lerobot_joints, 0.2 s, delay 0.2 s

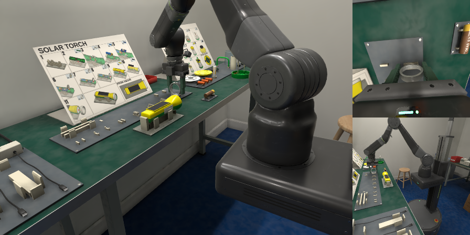R joints 25 53 74 0 53 -111, 553 -301 32, 0 0 -100, -100 6 0, 57. Torso joints 436. Base. Camera -31 561 370, 52 -75 -41, -83 -55 -5
{"j1.pos": 24.9, "j2.pos": 53.4, "j3.pos": 73.6, "j4.pos": -0.1, "j5.pos": 53.1, "j6.pos": -111.2, "grip.pos": 52, "t1.pos": 435.6, "forward.pos": 0.0, "left.pos": 0.0, "turn_left.pos": 0.0}

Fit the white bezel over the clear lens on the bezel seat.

{"j1.pos": 24.8, "j2.pos": 51.6, "j3.pos": 74.7, "j4.pos": 0.0, "j5.pos": 53.8, "j6.pos": -111.1, "grip.pos": 43, "t1.pos": 435.6, "forward.pos": -0.1, "left.pos": 0.0, "turn_left.pos": 0.0}
